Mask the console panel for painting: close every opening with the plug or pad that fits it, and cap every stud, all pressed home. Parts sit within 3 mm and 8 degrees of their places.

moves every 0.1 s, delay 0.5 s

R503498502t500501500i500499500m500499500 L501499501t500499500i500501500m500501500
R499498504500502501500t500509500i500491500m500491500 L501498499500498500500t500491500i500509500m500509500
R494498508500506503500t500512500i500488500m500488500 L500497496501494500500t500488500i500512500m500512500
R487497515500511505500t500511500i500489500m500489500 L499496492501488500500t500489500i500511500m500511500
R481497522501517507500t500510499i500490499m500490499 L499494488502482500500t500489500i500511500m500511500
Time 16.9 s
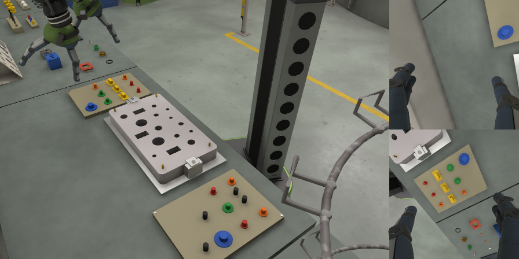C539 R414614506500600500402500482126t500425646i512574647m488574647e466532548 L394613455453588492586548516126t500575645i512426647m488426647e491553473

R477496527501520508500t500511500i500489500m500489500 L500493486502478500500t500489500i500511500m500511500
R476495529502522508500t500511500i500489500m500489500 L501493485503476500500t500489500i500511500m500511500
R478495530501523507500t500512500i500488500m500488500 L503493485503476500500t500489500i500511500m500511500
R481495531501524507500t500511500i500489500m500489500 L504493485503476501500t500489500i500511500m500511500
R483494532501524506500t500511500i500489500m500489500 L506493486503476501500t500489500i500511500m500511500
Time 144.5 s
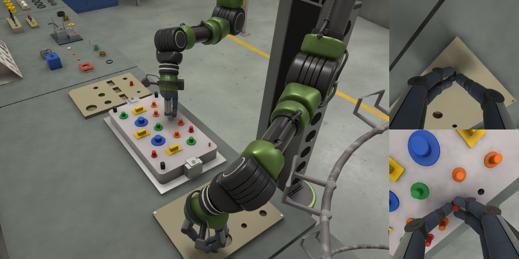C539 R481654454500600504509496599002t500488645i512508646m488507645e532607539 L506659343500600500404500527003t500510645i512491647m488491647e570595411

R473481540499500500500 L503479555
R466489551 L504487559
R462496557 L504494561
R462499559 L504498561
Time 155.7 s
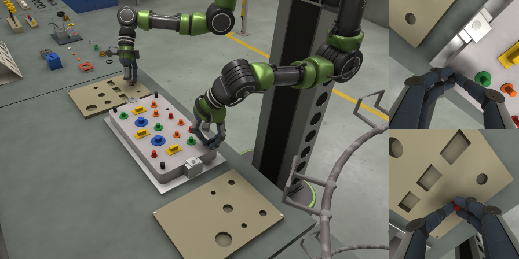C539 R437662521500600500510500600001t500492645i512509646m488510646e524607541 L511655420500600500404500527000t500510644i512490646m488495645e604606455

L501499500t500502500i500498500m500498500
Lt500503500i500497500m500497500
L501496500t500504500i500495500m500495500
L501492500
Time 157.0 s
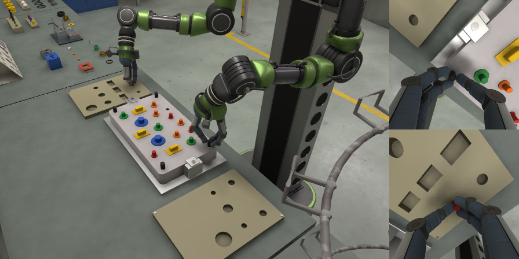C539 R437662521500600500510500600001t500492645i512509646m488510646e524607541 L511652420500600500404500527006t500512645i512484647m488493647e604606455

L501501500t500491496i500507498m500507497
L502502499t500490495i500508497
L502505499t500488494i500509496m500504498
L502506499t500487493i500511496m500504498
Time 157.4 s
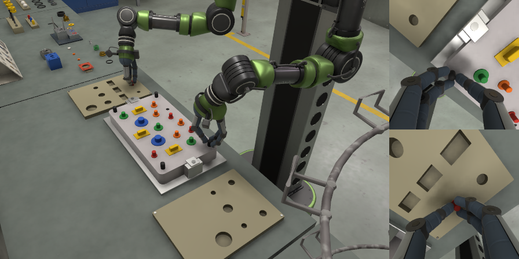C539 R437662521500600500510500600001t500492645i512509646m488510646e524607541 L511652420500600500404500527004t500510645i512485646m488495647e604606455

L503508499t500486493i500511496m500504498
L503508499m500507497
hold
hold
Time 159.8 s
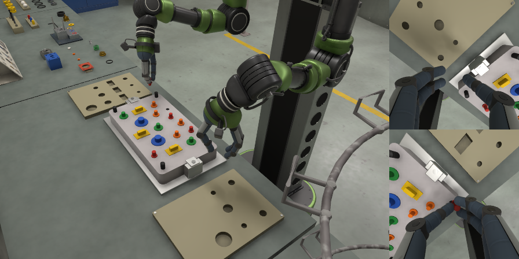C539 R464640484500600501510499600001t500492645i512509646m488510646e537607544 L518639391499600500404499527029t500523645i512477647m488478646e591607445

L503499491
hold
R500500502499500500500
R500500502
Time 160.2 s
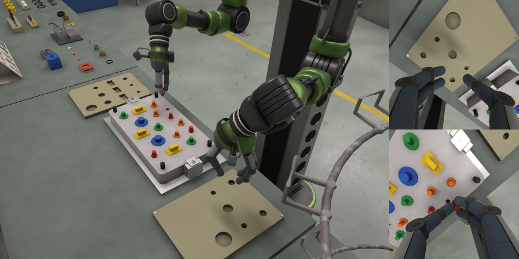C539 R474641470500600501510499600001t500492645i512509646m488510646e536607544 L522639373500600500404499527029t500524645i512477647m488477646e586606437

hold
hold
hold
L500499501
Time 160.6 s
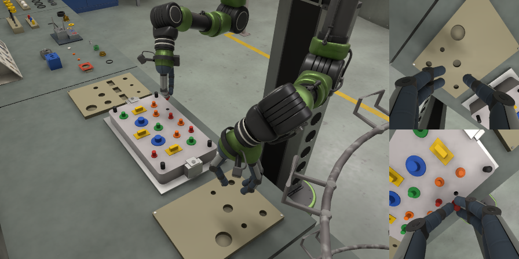C539 R477640465500600501509499600001t500492645i512509646m488510646e536607544 L524639368500600500404500527029t500524645i512477647m488477646e585605434

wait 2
R499507501502500500500
R499514501503500500500
R499520500505500500500
R500521500505500500500
R500518500
R501514501
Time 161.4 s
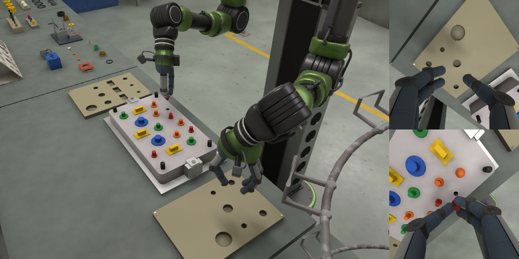C539 R477641466500600500509500600001t500492645i512509646m488510646e536607544 L523639368500600500404500527029t500524645i512477647m488477646e585605434

R501511501
R501509501
R501509501
R500509502
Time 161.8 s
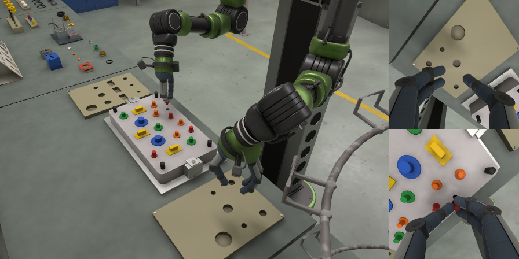C539 R477647466500600505510495599001t500492645i512509646m488510646e535607543 L523639368500600500404500527029t500524645i512477647m488477646e585605434

R500510502
R500511502
R501512501
R501513501
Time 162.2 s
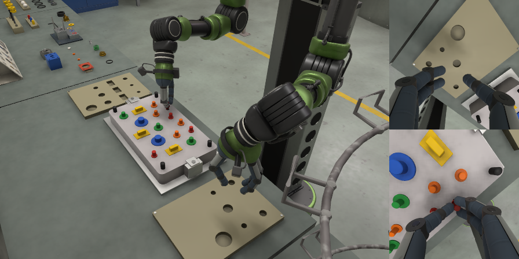C539 R477651465500600506510494599001t500492645i512509646m488510646e535607544 L523639368500600500404500527029t500524645i512477647m488477646e585605434

R500513501
hold
L499500500
hold
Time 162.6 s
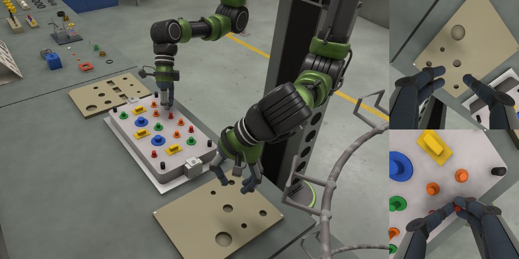C539 R477653466500600506509494599000t500492645i512508646m488510646e535607544 L524639368500600500404500527029t500524645i512477647m488477646e585605434

hold
R500506499
R501500498
R501496498
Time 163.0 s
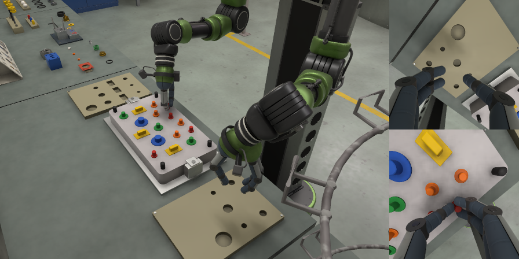C539 R477653466500600506510494599000t500492645i512508645m488510645e535607544 L524639368500600500404500527029t500524645i512477647m488477646e585605434

R501494499
R501494500
hold
R501500501
R500504501
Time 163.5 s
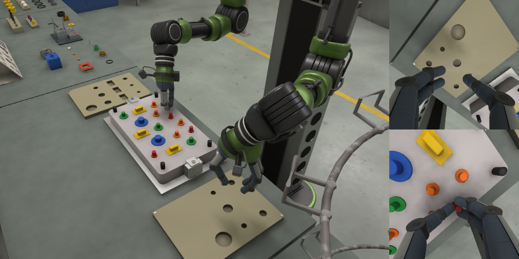C539 R477653465500600506509494599000t500493645i512509646m488511646e535607544 L524639368500600500404500527029t500524645i512477647m488477646e585605434

R500510501
R500512501
R500514501
R500514501
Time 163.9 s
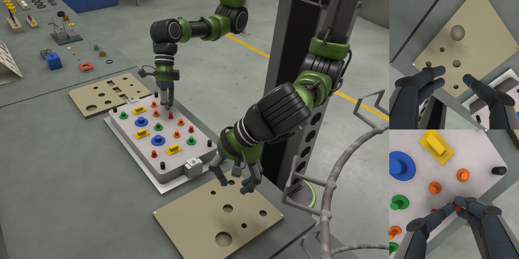C539 R477651465500600506509494599000t500493645i512509646m488511647e535607544 L523639368500600500404500527029t500524645i512477647m488477646e585605434

R500511501
hold
hold
R500504502
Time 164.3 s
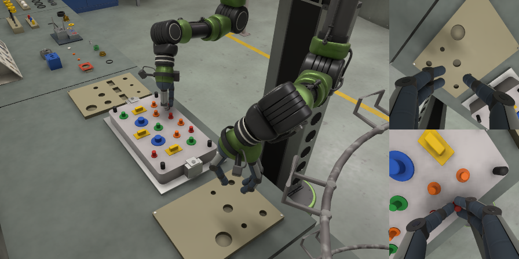C539 R477654465500600506510494599000t500493645i512509646m488511646e535607544 L524639368500600500404500527029t500524645i512477647m488477646e585605434

R500500502t500499500i500500501m500500501
R500498502t500495500i500504501m500503501
R500496502t500492501i500507501m500505501
R500491502t500492501i500507501m500505501
R500483502i500506500m500504500
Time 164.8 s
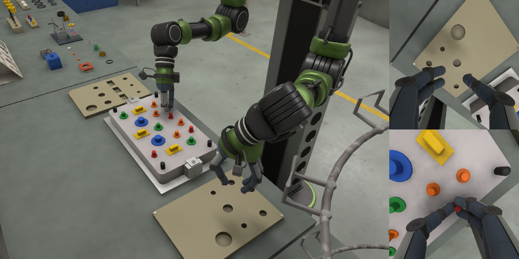C539 R477654465500600506510494599000t500493645i512508645m488510645e535607544 L524639368500600500404500527029t500524645i512477647m488477646e585605434

R498473504499500500500t500498500i500502500m500502500
R493464507t500497500i500503500m500503500
R482462517498500500500t500493499i500507500m500507500
R471465526498500500500t500493500
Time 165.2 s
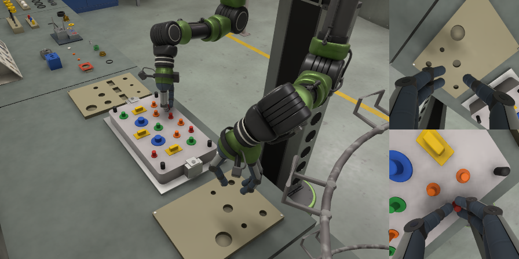C539 R477654465500600506509494599006t500488645i512511646m488512646e535607544 L523639367500600500404500527029t500524645i512477647m488477646e585605434

R462474536498500500500
R457483540498500500500
R457491540498500500500
R459496537498500500500
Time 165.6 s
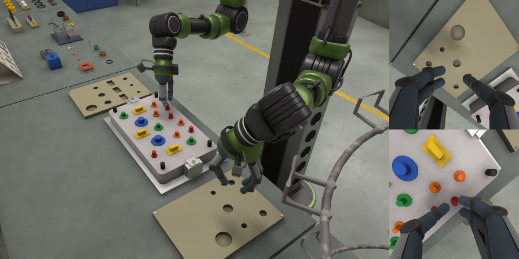C539 R476646466500600505510495599016t500483646i512516646m488516647e535607543 L523639368500600500404500527029t500524645i512477647m488477646e585605434

R466499531
R475500524499500501500
R486500515
R494499507
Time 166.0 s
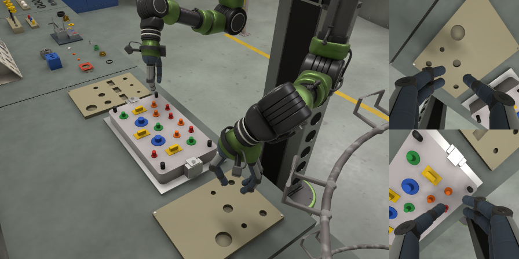C539 R463636478500600502510498600029t500476646i512523646m488522647e532607541 L523639368500600500404500527029t500524645i512477647m488477646e585605434

hold
hold
hold
hold
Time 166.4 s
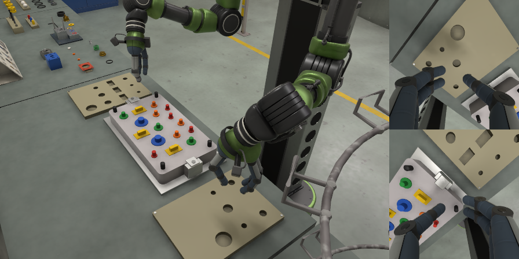C539 R452635488500600500510500600029t500476646i512523646m488523647e528607539 L523639368500600500404500527029t500524645i512477647m488477646e585605434

hold
hold
hold
hold
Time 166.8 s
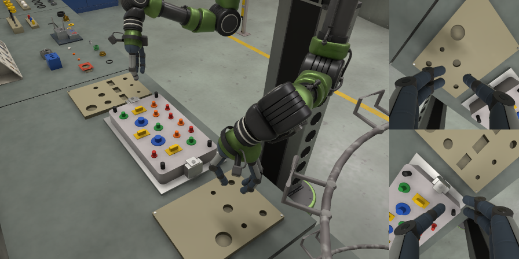C539 R451635489500600500509500600029t500476646i512523646m488523647e528607539 L523639368500600500404500527029t500524645i512477647m488477646e585605434

hold
hold
hold
hold
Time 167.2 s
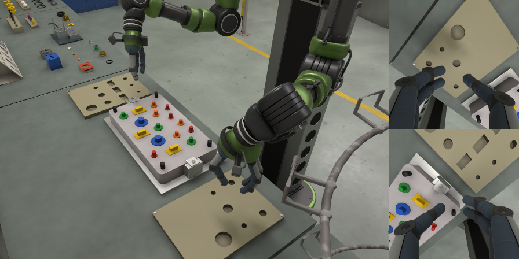C539 R451635489500600500510500600029t500476646i512523646m488523647e528607539 L523639368500600500404500527029t500524645i512477647m488477646e585605434

hold
hold
hold
hold
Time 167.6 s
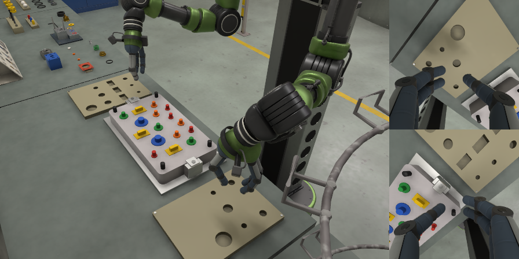C539 R451635489500600500510500600029t500476646i512523646m488523647e528607539 L523639368500600500404500527029t500524645i512477647m488477646e585605434

done
